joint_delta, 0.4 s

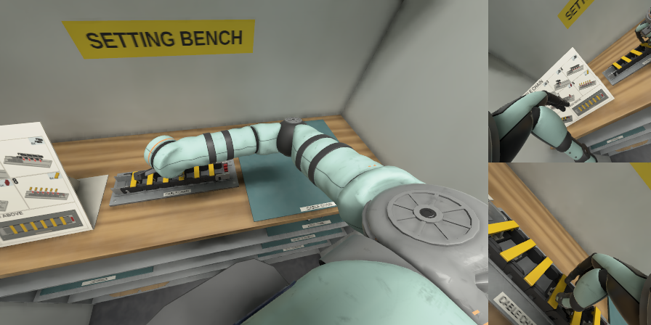R joints 68 31 -68 102 72 -120 136, 496 -47 61, 0 0 -100, 96 -30 0, 11, tips 12 23 104, 13 55 105, 5 37 62. L joints -19 90 50 142 114 -97 78, 322 340 265, -1 0 -100, -100 -1 1, 81, tips 13 10 103, 18 -89 104, 3 -90 105. Torso joints 280. Base. Head -29 47. Camera 105 -39 542, 53 -33 -78, -48 -87 4

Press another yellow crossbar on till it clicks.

R494495495488487513491499t501501500i500499500m500500499 L502504494496497505498500 B500500500
